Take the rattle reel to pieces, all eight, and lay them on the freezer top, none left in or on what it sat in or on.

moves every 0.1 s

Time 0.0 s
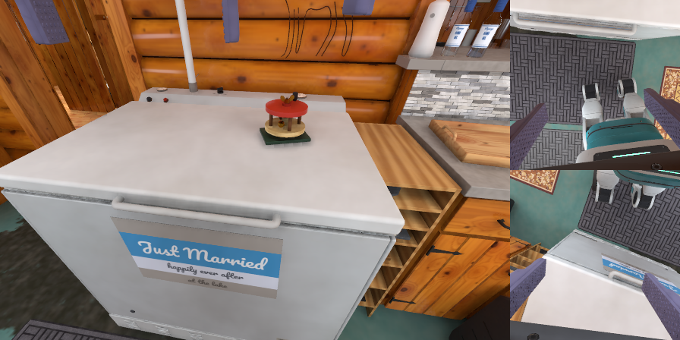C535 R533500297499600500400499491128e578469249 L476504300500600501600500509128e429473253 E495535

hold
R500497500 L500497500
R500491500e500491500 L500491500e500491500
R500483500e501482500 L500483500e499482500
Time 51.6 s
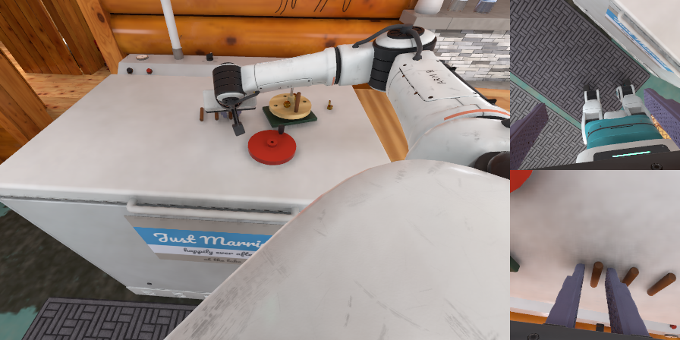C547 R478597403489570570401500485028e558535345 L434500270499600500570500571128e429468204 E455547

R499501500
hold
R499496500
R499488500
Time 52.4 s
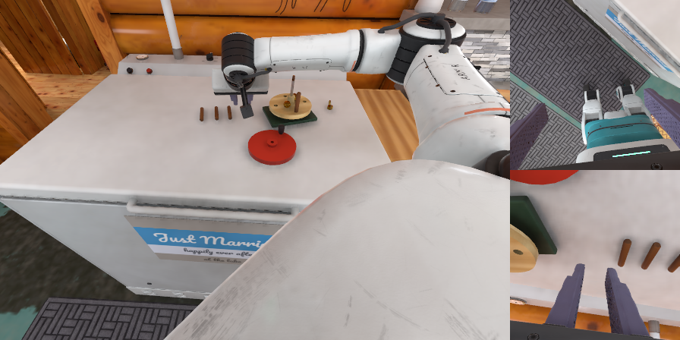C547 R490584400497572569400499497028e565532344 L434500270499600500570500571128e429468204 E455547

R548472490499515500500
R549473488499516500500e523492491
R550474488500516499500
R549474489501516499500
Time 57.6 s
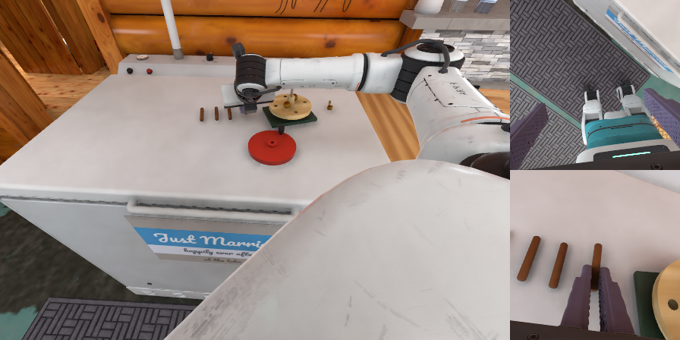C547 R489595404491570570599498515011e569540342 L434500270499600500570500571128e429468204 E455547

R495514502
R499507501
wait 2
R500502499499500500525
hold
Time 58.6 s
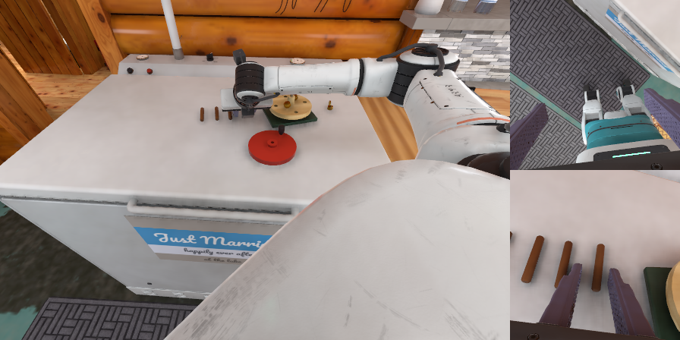C547 R488598404489570570599500515035e569541342 L434500270500600500570500571128e429468204 E455547

R503500501
R502493501
R503483501498501500500
R509469501493504502500
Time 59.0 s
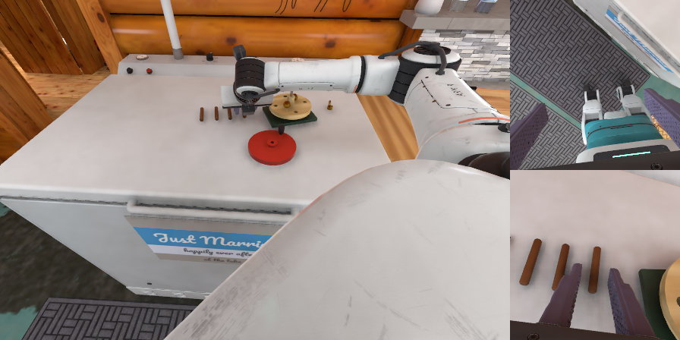C547 R489594405490571570599500514036e569540342 L434500270499600500570500571128e429468204 E455547

R518459500486508505500
R526457500481512506500
R532459500477515506500
R535462499476516506500
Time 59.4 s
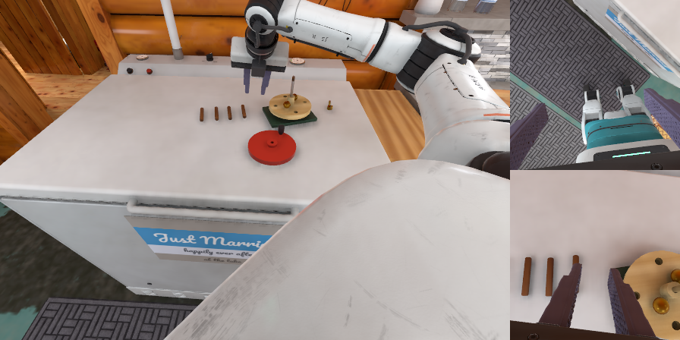C547 R500576405494586550599509495036e571534342 L434500270499600500570500571128e429468204 E455547

R536464498476516505500
R541468498476517503500
R544474498477518501500
R538492497479517499500
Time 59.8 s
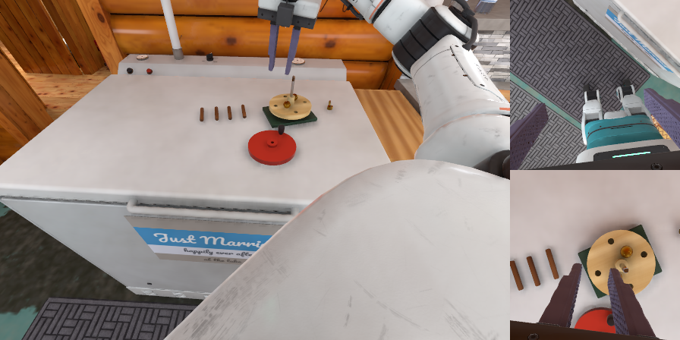C547 R515564404497598521595510471036e566528343 L434500270499600500570500571128e429468204 E455547

R529509497482514498500
R517511499490509498500
hold
hold
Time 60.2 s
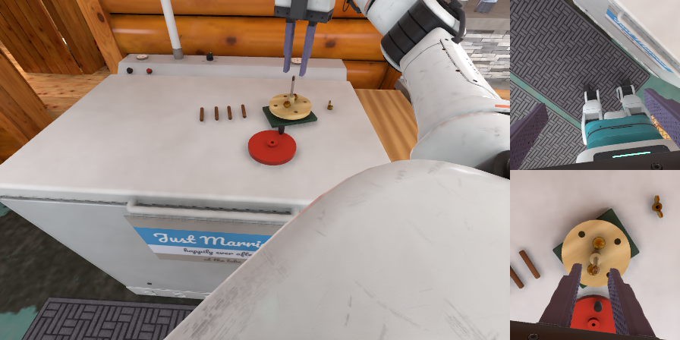C547 R525565403499600500589500454036e561526344 L434500270499600500570500571128e429468204 E455547

R500500500500500499500
R500501501
hold
R501503500
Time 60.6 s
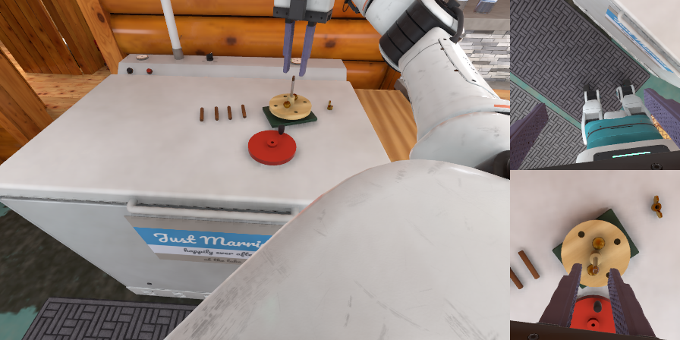C547 R525565403500600500589500454036e561526344 L434500270499600500570500571128e429468204 E455547

R501518500501504500500
R501534501500507500500
R501543502500505500500
R500542502e511511498
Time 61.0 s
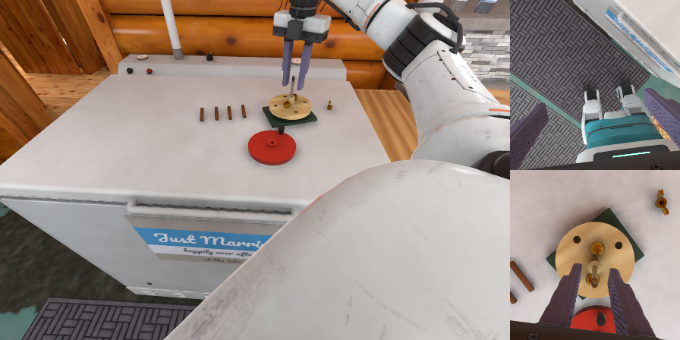C547 R525575403501600500586500448036e565532344 L434500270499600500570500571128e429468204 E455547

R500531500e509507498
R499519499
R499509500
R500503500
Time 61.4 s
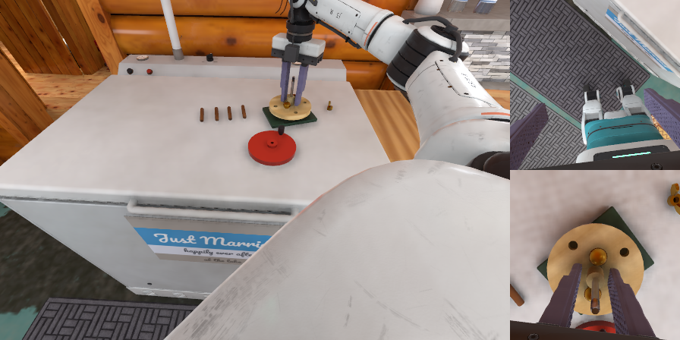C547 R525588404501600500585500448036e567535343 L434500270499600500570500571128e429468204 E455547

hold
hold
R500500500500500500464
hold
hold
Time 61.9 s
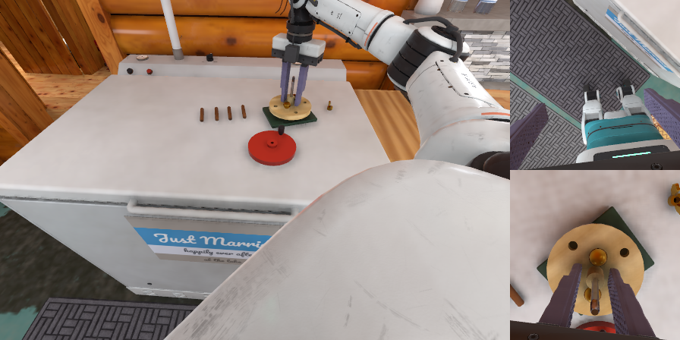C547 R525588403500600500585500448036e567535343 L434500270499600500570500571128e429468204 E455547

hold
hold
hold
R500499500
R499493500
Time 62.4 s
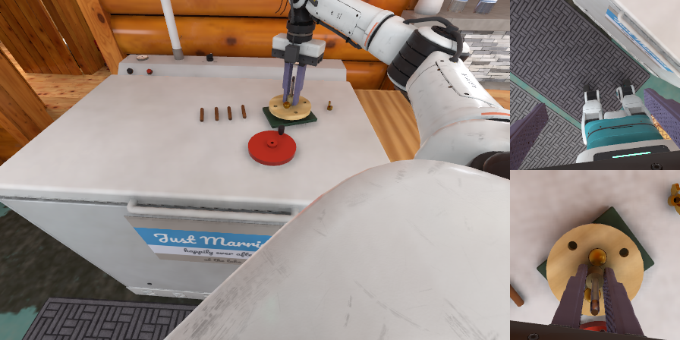C547 R525588403500600500585500448021e567535343 L434500270499600500570500571128e429468204 E455547

R499486500
R499478500
R499470499
R499462499
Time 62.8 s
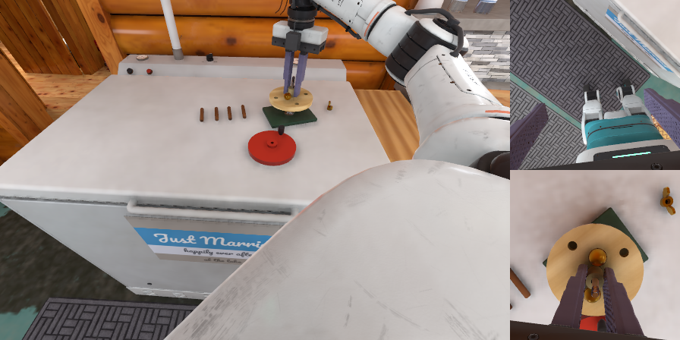C547 R525579403501600500585500448021e565532343 L434500270499600500570500571128e429468204 E455547

R499457500
R499458500
R499465499
R499480499
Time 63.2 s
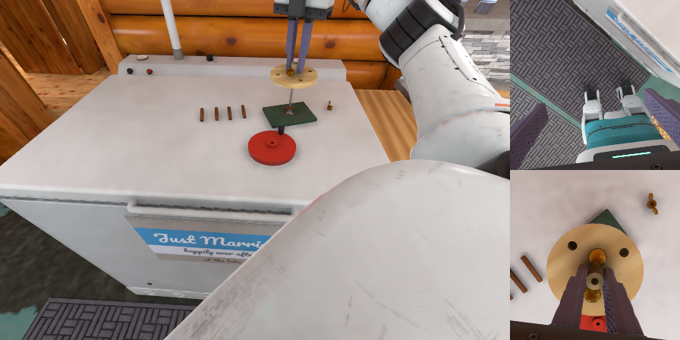C547 R525562403501600500585500448021e560525344 L434500270499600500570500571128e429468204 E455547

hold
hold
hold
R489491493e497491499
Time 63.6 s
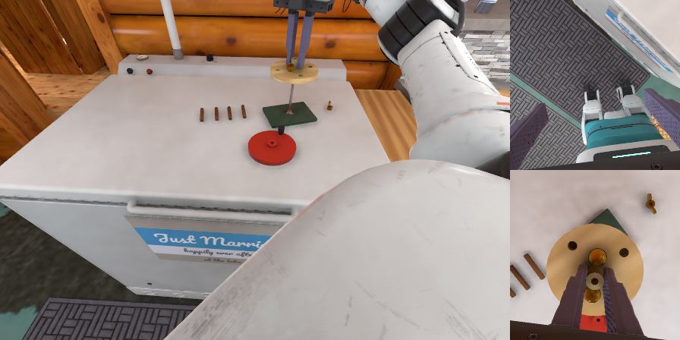C547 R525560403500600500585500448021e559524344 L434500270499600500570500571128e429468204 E455547

R477483485e495483498
R464491478e496487498
R457509474499500500500e497498499
R456522474
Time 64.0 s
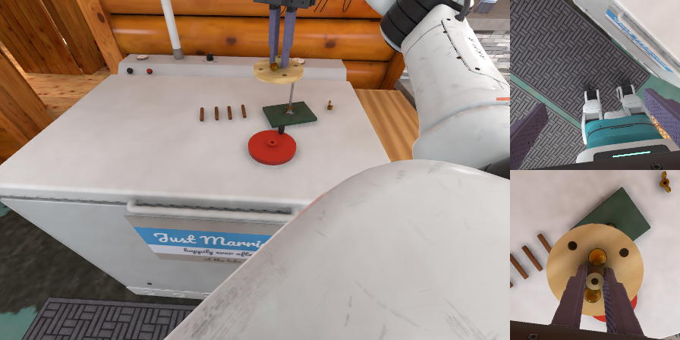C547 R511558395501600501585499448021e558519343 L434500270499600500570500571128e429468204 E455547

R456526474
R457526475
R458526475
R459529477
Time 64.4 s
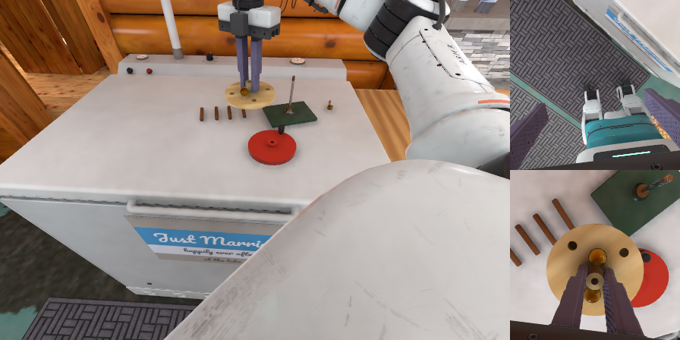C547 R492569383501600500585499448021e553523345 L434500270499600500570500571128e429468204 E455547

R460532478
R462534479
R464535480
R472533483
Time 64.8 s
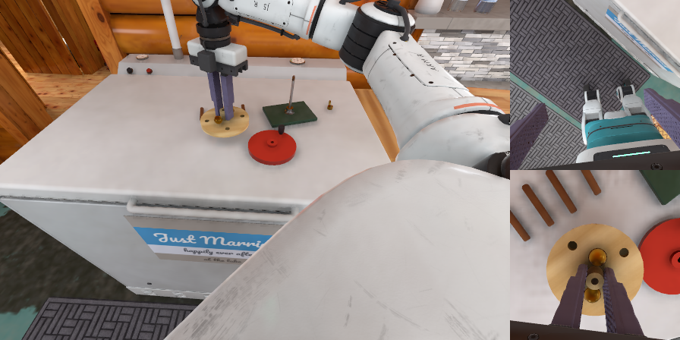C547 R477582375501600500585499448021e544528346 L434500270499600500570500571128e429468204 E455547

R481528488
R490520493
R496513497
R499506499
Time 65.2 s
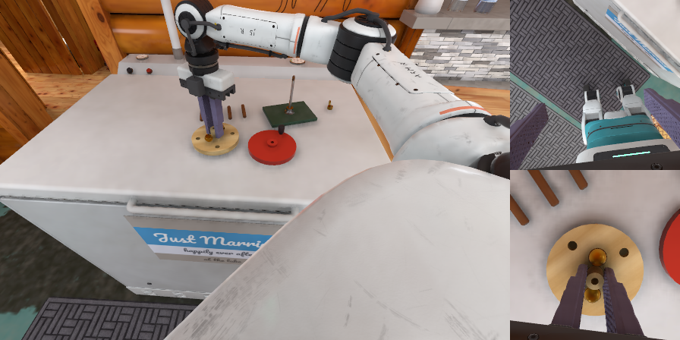C547 R470594370501600500585499448021e541532346 L434500270499600500570500571128e429468204 E455547

R500502500
hold
hold
R501500500500500500529
hold
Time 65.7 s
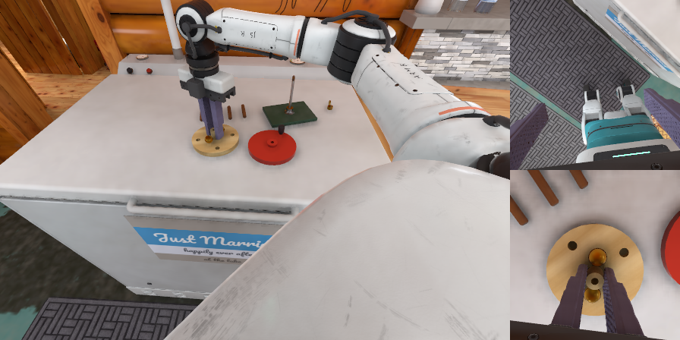C547 R470595370501600500585499448021e541532346 L434500270499600500570500571128e429468204 E455547

hold
hold
hold
hold
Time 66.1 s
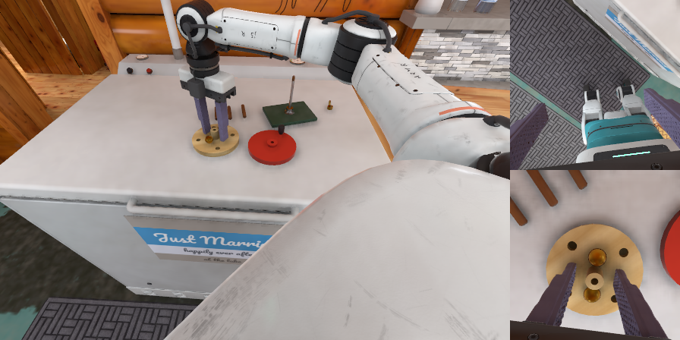C547 R470595370501600500585499448050e541532346 L434500270499600500570500571128e429468204 E455547

R500494500
R500484501
R502473499
R506464495
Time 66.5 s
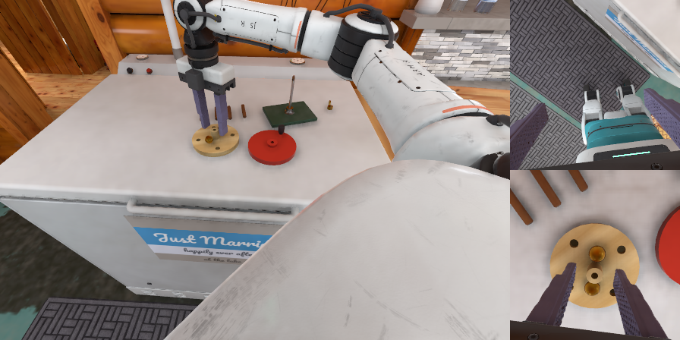C547 R470590370501600500585499448050e541530346 L434500270499600500570500571128e429468204 E455547

R510461491
R514463486e512483498
R516468484
R516474484
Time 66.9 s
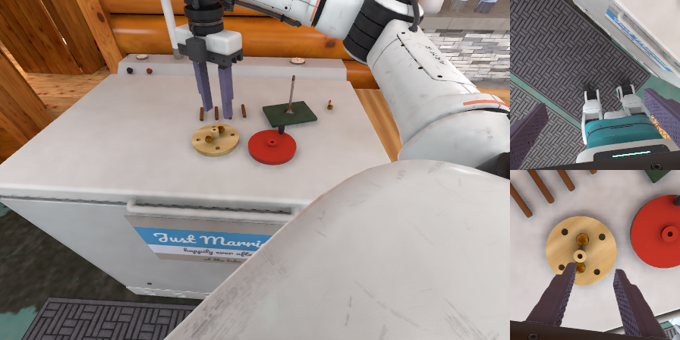C547 R476572365500600500585500448050e546523345 L434500270500600500570500571128e429468204 E455547

R512482488
hold
R501499499
hold
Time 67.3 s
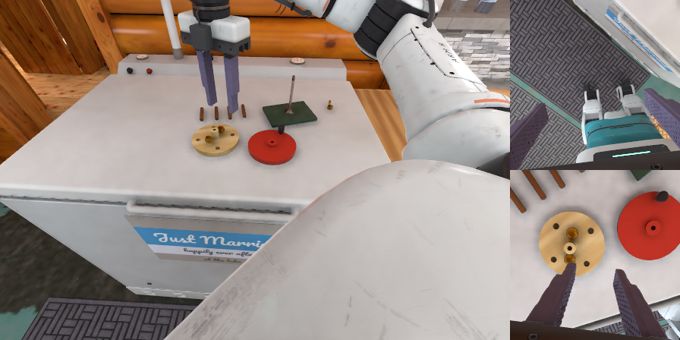C547 R479567362500600500585500448050e549522345 L434500270499600500570500571128e429468204 E455547

hold
hold
hold
hold
